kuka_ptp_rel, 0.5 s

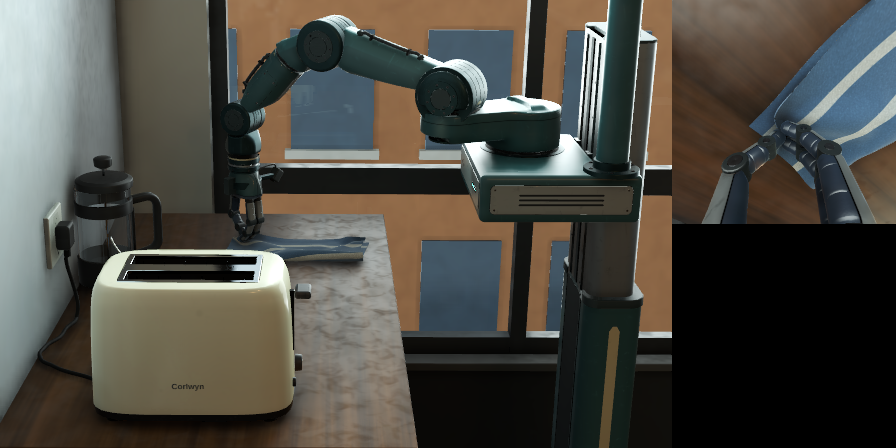R joints -19 45 65 73 0 41 -160, 559 -125 24, 0 0 -100, -70 72 0, 0, tips 0 -6 122, 10 4 124, -10 4 124. Torso joints 831. Camera 401 1898 724, -1 -95 -32, -100 1 1

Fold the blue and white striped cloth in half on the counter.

PTP_REL {A1 0.10, A2 -0.10, A3 0.11, A4 -0.19, A5 -0.01, A6 0.08, A7 0.00}
GRIP(21.4)
SET_thumb({thumb_x 0.0, thumb_y -20.1, thumb_z 2.4})
SET_index({index_x 0.0, index_y 19.8, index_z 2.1})
SET_middle({middle_x 0.0, middle_y 20.0, middle_z 2.2})
